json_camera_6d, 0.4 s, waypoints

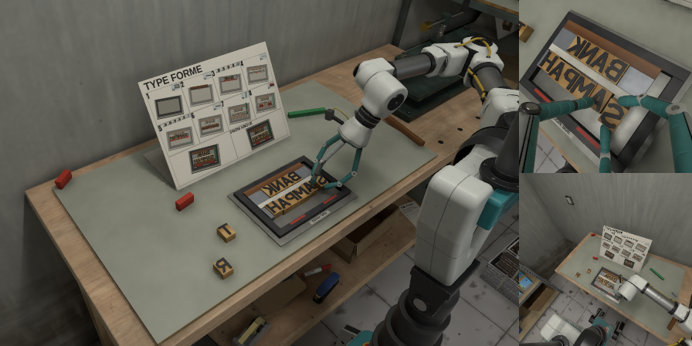R 160 19 1180, -49 72 49, 61 -11 78, 41, tips 0 -26 200, 24 13 200, -24 13 199. Base. Camera 854, 5 -74 -67
{"arm": {"position": [0.160, 0.019, 1.180], "rotation": [-0.617, -0.685, 0.388, 0.613, -0.111, 0.782], "gripper": 0.041, "thumb": [0.000, -0.026, 0.200], "index": [0.024, 0.013, 0.200], "middle": [-0.024, 0.013, 0.199]}, "base": [0.000, 0.000, 0.000]}

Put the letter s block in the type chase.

{"arm": {"position": [0.156, 0.026, 1.185], "rotation": [-0.617, -0.685, 0.388, 0.614, -0.111, 0.782], "gripper": 0.026, "thumb": [0.000, -0.026, 0.200], "index": [0.002, 0.010, 0.195], "middle": [-0.003, 0.010, 0.194]}, "base": [0.000, 0.000, 0.000]}
